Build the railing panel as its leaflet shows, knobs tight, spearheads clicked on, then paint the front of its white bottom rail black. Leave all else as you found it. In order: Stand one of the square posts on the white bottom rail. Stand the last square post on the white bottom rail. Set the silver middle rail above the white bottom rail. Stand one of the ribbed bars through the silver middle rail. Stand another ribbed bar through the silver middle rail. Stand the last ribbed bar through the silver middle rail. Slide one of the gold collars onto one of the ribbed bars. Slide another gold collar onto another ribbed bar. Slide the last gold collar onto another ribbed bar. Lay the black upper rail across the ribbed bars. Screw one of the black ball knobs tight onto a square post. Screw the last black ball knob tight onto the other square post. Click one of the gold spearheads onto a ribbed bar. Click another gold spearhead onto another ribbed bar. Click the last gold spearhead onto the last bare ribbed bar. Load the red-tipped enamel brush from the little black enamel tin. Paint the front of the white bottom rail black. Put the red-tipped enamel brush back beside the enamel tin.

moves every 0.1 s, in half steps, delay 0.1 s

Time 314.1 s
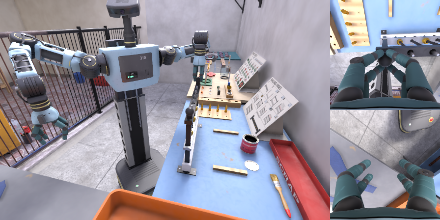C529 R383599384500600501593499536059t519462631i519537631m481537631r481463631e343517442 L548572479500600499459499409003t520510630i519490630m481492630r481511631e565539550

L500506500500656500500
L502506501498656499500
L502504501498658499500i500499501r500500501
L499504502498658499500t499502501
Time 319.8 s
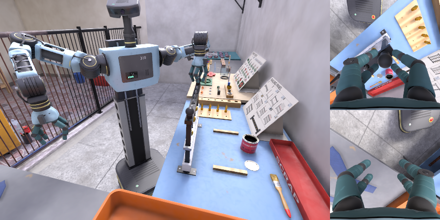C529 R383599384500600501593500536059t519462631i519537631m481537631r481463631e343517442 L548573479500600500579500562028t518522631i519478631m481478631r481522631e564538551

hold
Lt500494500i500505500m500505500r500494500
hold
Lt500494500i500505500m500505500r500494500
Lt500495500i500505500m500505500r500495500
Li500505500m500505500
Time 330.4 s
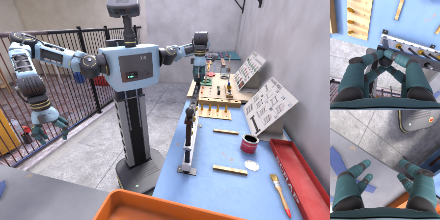C529 R383599384500600501593500536059t519462631i519537631m481537631r481463631e343517442 L548573479500600499489499401000t520505626i519491628m481496626r481508628e564537552

L500502500500656500500i500520489m500514492r500480489
L500502500500658500500t499494497r500481489
L500502500500658500500i500519490m500513493r500481490
L500502500498658499500r500482490
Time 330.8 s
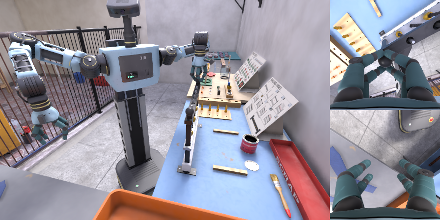C529 R383599384500600501593500536059t519462631i519537631m481537631r481463631e343517442 L548573479500600500419500441000t520505626i519491628m481496626r481508628e564538551

L498502499498656499500
L498502499498656499500
L497502501500656500500t498495498i500518491m500512494
L499502502500656500500r500483491
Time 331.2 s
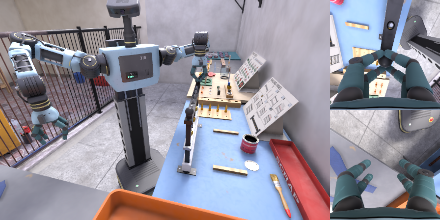C529 R383599384500600501593500536059t519462631i519537631m481537631r481463631e343517442 L548573479500600499402500521000t520505626i519490629m481496626r481508628e564538551

L499502502500658500500
L499502502500658500500i500517491m500511494
L501502503498658499500t499496498r500484492
L501502503498632499500
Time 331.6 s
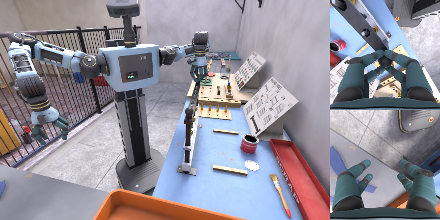C529 R383599384500600501593499536059t519462631i519537631m481537631r481463631e343517442 L547573479500600500451500587000t520506627i519490629m481496626r481508628e564538551

L501502503498586499500i500516492m500510495
L499502502500544500500i500515492r500485493
hold
hold
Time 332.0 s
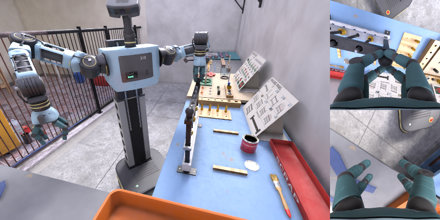C529 R383599384500600501593499536059t519462631i519537631m481537631r481463631e343517442 L548573479500600499505501600000t520506626i519490629m481495626r481508628e564538551

hold
hold
Lt499499499i500513493m500507496r500488493
Lt499505502i500503498m500498501r500498499
Lt499513504i500492502m500487504r500510502
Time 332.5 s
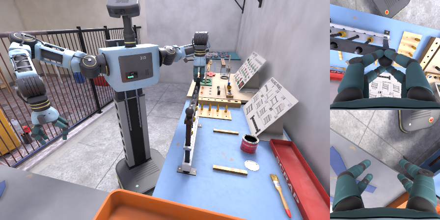C529 R383599384500600501593500536059t519462631i519537631m481537631r481463631e343517442 L548573479500600500508500600000t520506626i519490629m481495626r481508628e564539551

L500502504t499515505i500488503m500483505r500513503
Lt499516504i500487502m500481504r500515503
Lt499510501i500489501r500513502
Lt499502500i500496500m500496500r500505500
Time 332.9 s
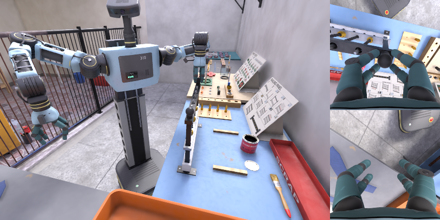C529 R383599384500600501593500536059t519462631i519537631m481537631r481463631e343517442 L548573479500600500508500600027t519522631i519479631m481479631r481521631e564538551

Li500500501r500501500
L499500502500474500500i500502500m500502500r500498500
L499500502500430500500t500499500
L499500502500388500500
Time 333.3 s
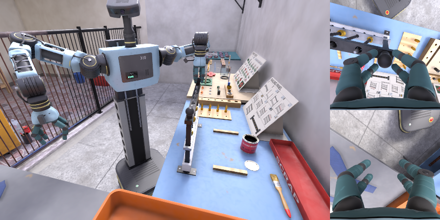C529 R383599384500600501593500536059t519462631i519537631m481537631r481463631e343517442 L548573479499600500502500600029t518523631i519477631m481477631r481523631e564538551

L499500502500360500500
L499500502500350500500
L499500502500346500500
L499498502500344500500
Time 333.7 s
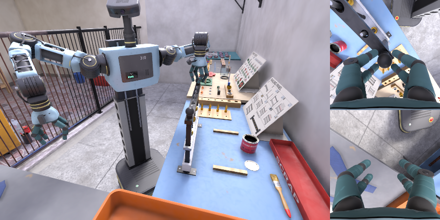C529 R383599384500600501593500536059t519462631i519537631m481537631r481463631e343517442 L548573479500600500436500577028t518522631i519478631m481478631r481522631e564538551

L499498502499344502500e500502500
L499500502499342502500
L500500500499344502500
L499500502500344500500
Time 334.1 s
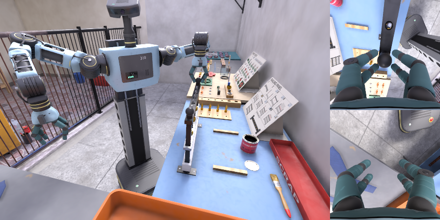C529 R383599384500600501593500536059t519462631i519537631m481537631r481463631e343517442 L548573479500600500401500514028t518522631i519478631m481478631r481522631e564538551

L499500502500344500500
L499500502500344500500
L499500502500344500500
L501498503500344500500
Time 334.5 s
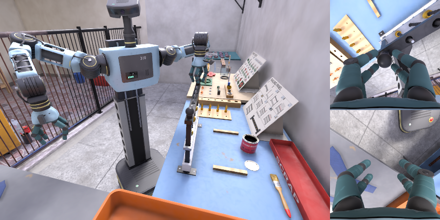C529 R383599384500600501593500536059t519462631i519537631m481537631r481463631e343517443 L548573479500600500430500428028t518522631i519478631m481478631r481522631e564538551

L501498503500344500500
L499500502499342502500
L499500502499342502500
L499500502499344502500
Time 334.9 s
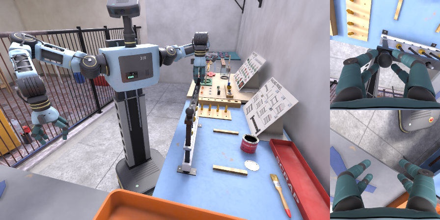C529 R383599384500600501593500536059t519462631i519537631m481537631r481463631e343517443 L548573479500600499507499400028t518522631i519478631m481478631r481522631e564537552

L499500502500344500500e504506497
L499500502502344501500
L499500502502344501500
L499500502499344502500
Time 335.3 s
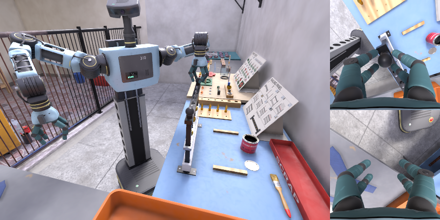C529 R383599384500600501593500536059t519462631i519537631m481537631r481463631e343517443 L548573479500600500579500439028t518522631i519478631m481478631r481522631e564537552

L499500502499344502500
L499498502499344502500
L499498502499344502500
L499498502500368500500
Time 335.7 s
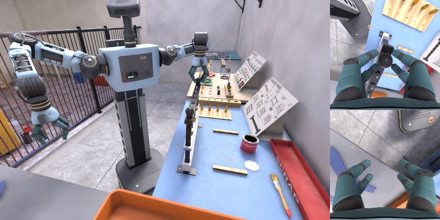C529 R383599384500600501593500536059t519462631i519537631m481537631r481463631e343517442 L548573479500600499598500518028t518522631i519478631m481478631r481522631e563536552

L501500503500412500500
hold
hold
hold
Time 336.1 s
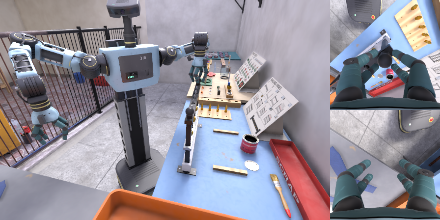C529 R383599384500600501593500536059t519462631i519537631m481537631r481463631e343517442 L548573479500600500579500561028t518522631i519478631m481478631r481522631e563535552

hold
hold
Lt500495500i500505500m500505500r500495500
hold
Lt500495500i500505500m500505500r500495500
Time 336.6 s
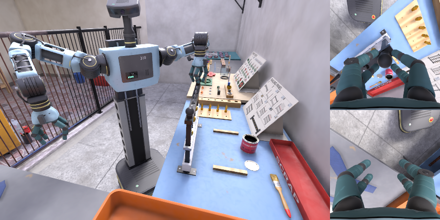C529 R383599384500600501593500536059t519462631i519537631m481537631r481463631e343517442 L548573479500600499579500562024t518520631i519480631m481480631r481520631e563535553

Lt500495500i500505500m500505500r500495500
Lt500495500i500505500m500505500r500495500
Lt500492497i500512495m500512495r500488495
Lt500485493i500524488m500524488r500476488
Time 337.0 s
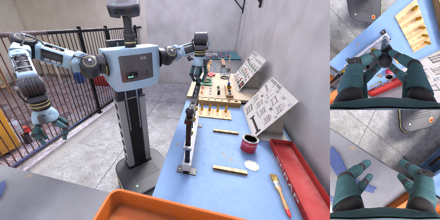C529 R383599384500600501593500536059t519462631i519537631m481537631r481463631e343517442 L548573479500600499579500562014t518515631i519485631m481484631r481516631e563535553

Lt500484492i500525487m500526487r500475487
L499498502500524500500t500488494i500520490m500522489r500478489
L499498502500570500500
L499498502500612500500
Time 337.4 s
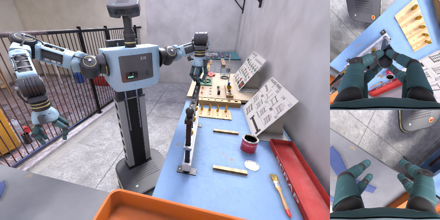C529 R383599384500600501593500536059t519462631i519537631m481537631r481463631e343517443 L548574479500600500582500557003t519509628i519490629m481488630r481513630e563535553

L499498502500640500500i500519489m500522488r500477488
L499498502500650500500t499489494i500522487m500524486r500475486
L499498502501654498500t499487494i500524485m500527484r500472484
L499498502499656497500i500525485
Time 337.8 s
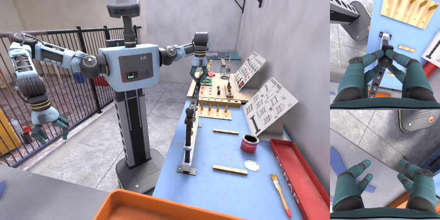C529 R383599384500600501593500536059t519462631i519537631m481537631r481463631e343517442 L548574479499600500599501489001t520508627i519491629m481488630r481513630e564536552

L499498502498656499500t499487493i500525484m500528483r500470482
L499500502498658499500t499488494i500524486r500471483
L498500499500658500500t499489495i500522487m500526485r500472484
L498500499500658500500t499492496i500520488m500524486r500473485
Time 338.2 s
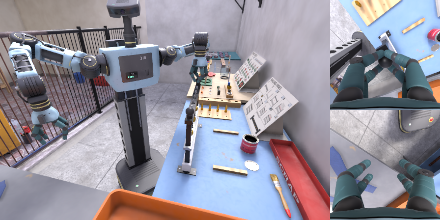C529 R383599384500600501593500536059t519462631i519537631m481537631r481463631e343517442 L548574479500600500567500426000t520505626i519492628m481489629r481513630e564537552

L498500499500656500500t499494497i500519489m500522487r500475486
L500500500498656499500t499495498i500517491m500520489r500477488
L498500499498656499500t498496498i500516492m500519490r500478489
L498500499498656499500i500515492m500518490r500479489
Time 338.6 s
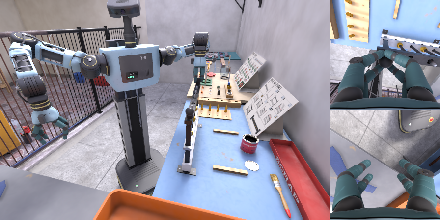C529 R383599384500600501593500536059t519462631i519537631m481537631r481463631e343517442 L548574479499600500489500401000t520505626i519492628m481489629r481513630e564538551

L498500499498656499500t499496499m500518491r500480490
L500500500500656500500t499497499i500514493m500517491
L500500500501658498500
L497500501501658498500
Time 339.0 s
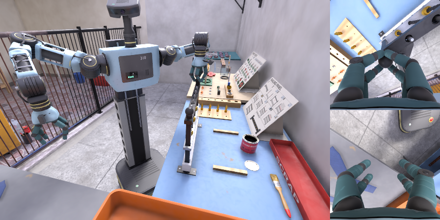C529 R383599384500600501593500536059t519462631i519537631m481537631r481463631e343517442 L548574479500600499419499441000t520505627i519492628m481489630r481513630e564538552

L499500502498658499500i500513493m500516492r500481491
L499500502500656500500
L499500502500656500500
L499500502501656498500
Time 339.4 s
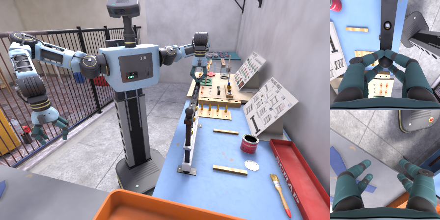C529 R383599384500600501593500536059t519462631i519537631m481537631r481463631e343517443 L548574479500600500405500532000t520505627i519492628m481489629r481514630e564538551

L499500502500656500500
L498500504500658500500
L498502504500658500500t498499500i500512494m500512494r500482492
L500502504500634500500t498498500i500514495m500510496r500482493
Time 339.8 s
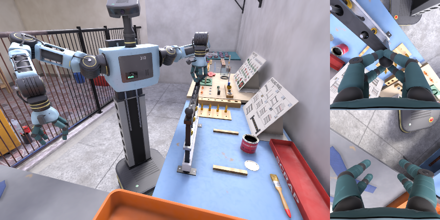C529 R383599384500600501593500536059t519462631i519537631m481537631r481463631e343517443 L548573479500600500450500587000t521503626i519492628m481495627r481513630e564539551

L500502504500588500500t498500501i500512496m500506498r500484494
L502502505500546500500t497504502i500510497m500501500r500487496
Lt497507503i500509498m500497502r500489497
L501502507t497508504i500507499m500494503r500492498
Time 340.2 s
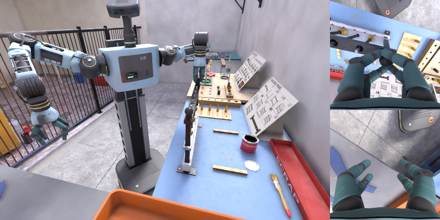C529 R383600384500600501593499536059t519462631i519537631m481537631r481463631e343517443 L548573478500600500505500600000t522499625i519489630m481501626r481513630e564539551

Lt497510505i500505499m500492504r500493499
Li500504499m500492504r500495499
Lt498511505i500503499m500491504r500496499
Lt498515505i500498500m500486504r500502500
Lt498521505i500492500m500480504r500508500
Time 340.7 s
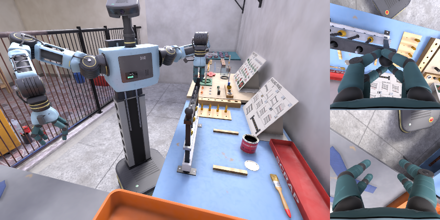C529 R383600384500600501593499536059t519462631i519537631m481537631r481463631e343517443 L547573479500600500507500600000t522500626i519488631m481499627r481513631e564539551

Lt499521504i500490500m500480504r500510500
Lt499517502i500490500m500482503r500510500
Lt498507501i500494500m500489501r500505500
Lt498501500i500498500m500496500
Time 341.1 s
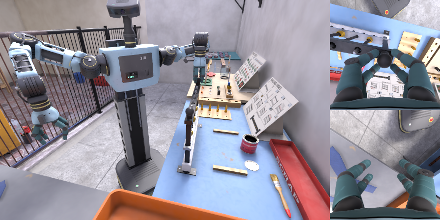C529 R383599384500600501593500536059t519462631i519537631m481537631r481463631e343517442 L548574479500600500508500600027t520522631i519479631m481480631r481522631e564538551

Lm500501500
L499488502m500502500
L499472502
L503450504
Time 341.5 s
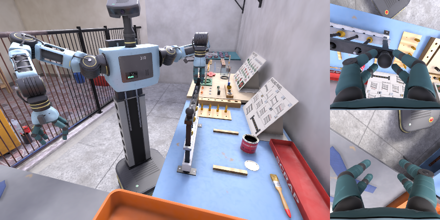C529 R383599384500600501593500536059t519462631i519537631m481537631r481463631e343517443 L548574479500600500507500600031t519523631i519476631m481476631r481524631e564539551

L506434505
L522434515500486500500
L543446527500466500500e490482522
L568464544500442500500e461454563
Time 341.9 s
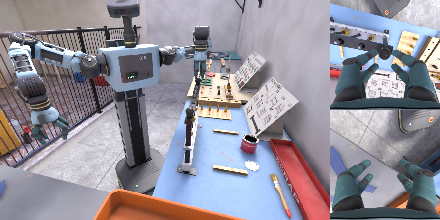C529 R383599384500600501593500536059t519462631i519537631m481537631r481463631e343517443 L548566479500600500507500600031t518523631i519476631m481477631r481524631e567542547

L590476558500424500500e441442587
L604484570500412500500i500501500r500499500
L613488574501406498500
L616492573501404498500
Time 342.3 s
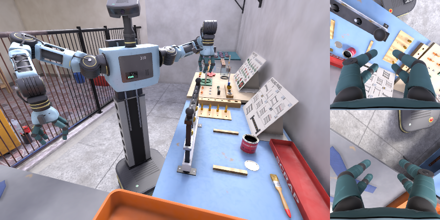C529 R383599384500600501593499536059t519462631i519537631m481537631r481463631e343517443 L561560487499600500472500596030t518523631i519477631m481477631r481523631e560534557

L615500570501402498500
L608512567502402496500
L600528564502402496500
L592544557502404496500
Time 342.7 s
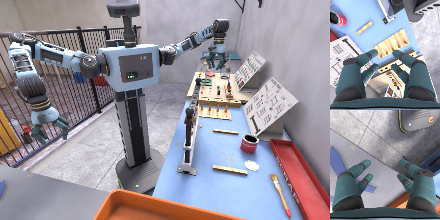C529 R383599384500600501593499536059t519462631i519537631m481537631r481463631e343517442 L578560497499600499428499569030t518523631i519477631m481477631r481523631e552528565

L584560551502404496500
L576578545501404498500
L568594539501402498500
L561608534501402498500
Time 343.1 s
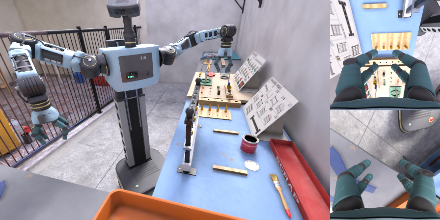C529 R383599384500600501593499536059t519462631i519537631m481537631r481463631e343517442 L592568505499600500403499525030t518523631i519477631m481477631r481523631e549526567

L557618529501402498500
L553624528501404498500
L551626527501404498500
L551628527501404498500
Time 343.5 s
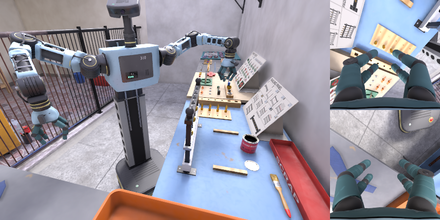C529 R383599384500600501593499536059t519462631i519537631m481537631r481463631e343517442 L602585510499600500404499473030t518523631i519477631m481477631r481523631e550525566

L551628527502402496500
L550628526502402496500
L550628526502402496500
L546626524499410497500
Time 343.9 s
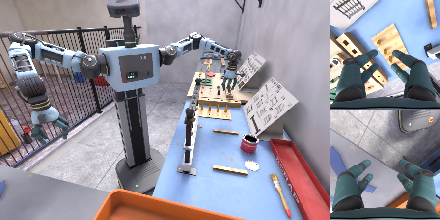C529 R383599384500600501593500536059t519462631i519537631m481537631r481463631e343517443 L610605514499600500430499428030t518523631i519477631m481477631r481523631e555529562

L539624521499424497500
L526610515499444497500
L514588509
L505560503
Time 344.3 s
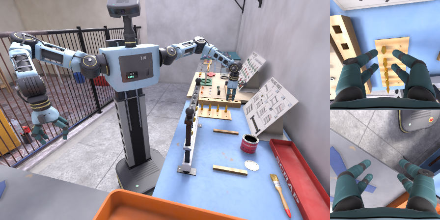C529 R383599384500600501593500536059t519462631i519537631m481537631r481463631e343517443 L617624518499600500467499406030t518523631i519477631m481477631r481523631e560536557

L500536500
hold
hold
hold
